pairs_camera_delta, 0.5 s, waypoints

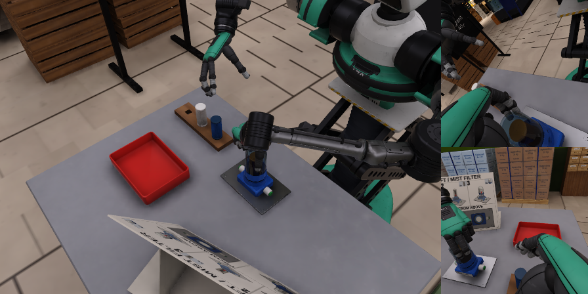R 24 -178 992, 41 89 20, -82 45 -36, 96, tips 15 -12 123, 21 106 124, 4 106 125, -13 107 122, -28 104 102. L 89 21 907, 4 67 74, 9 74 -67, 52, tips 15 -9 124, 24 -76 125, 6 -75 126, -10 -40 66, -21 -39 59. Base. Camera 809, -5 -67 -74

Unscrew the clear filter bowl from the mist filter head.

R: position x=+0 y=+0 z=+0 thumb thumb_x=+0 thumb_y=+0 thumb_z=+0 | L: position x=+0 y=+0 z=-1 grip=-19 thumb thumb_x=+5 thumb_y=-49 thumb_z=-14 index index_x=-3 index_y=+26 index_z=-6 middle middle_x=-1 middle_y=+23 middle_z=-9 ring ring_x=+0 ring_y=+0 ring_z=-6 little little_x=+1 little_y=-1 little_z=-5 | base forward=+0 left=+0 turn_left=+0.0
